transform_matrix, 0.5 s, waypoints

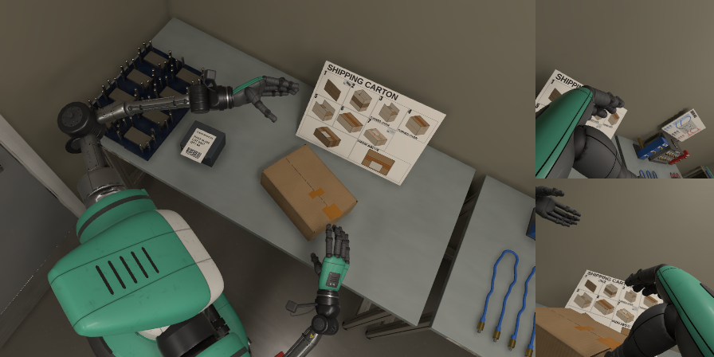R 486 -99 1008, 46 75 -48, 51 22 83, 96, tips 16 -12 123, 21 106 124, 4 106 125, -12 107 121, -28 105 102. L 556 231 1243, 43 -90 -1, -90 -43 -1, 96, tips 15 12 123, 21 -106 124, 4 -106 125, -12 -107 121, -28 -105 102. Base. Camera 105 -218 2122, 30 30 -91, 82 -57 8
right matrix: -0.730 0.510 0.455 0.486 0.623 0.223 0.750 -0.099 0.280 0.831 -0.480 1.008; gripper: 0.096; thumb: 0.016 -0.012 0.123; index: 0.021 0.106 0.124; middle: 0.004 0.106 0.125; ring: -0.012 0.107 0.121; little: -0.028 0.105 0.102
left matrix: -0.006 -0.904 0.428 0.556 -0.015 -0.428 -0.904 0.231 1.000 -0.011 -0.011 1.243; gripper: 0.096; thumb: 0.015 0.012 0.123; index: 0.021 -0.106 0.124; middle: 0.004 -0.106 0.125; ring: -0.012 -0.107 0.121; little: -0.028 -0.105 0.102
base: 0.000 0.000 0.000

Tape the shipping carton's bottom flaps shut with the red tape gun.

right matrix: -0.304 0.586 0.751 0.506 0.570 -0.520 0.637 -0.192 0.763 0.622 -0.175 0.958; thumb: 0.015 -0.012 0.123
left thumb: 0.016 0.011 0.123; ring: -0.013 -0.106 0.121; little: -0.029 -0.105 0.102
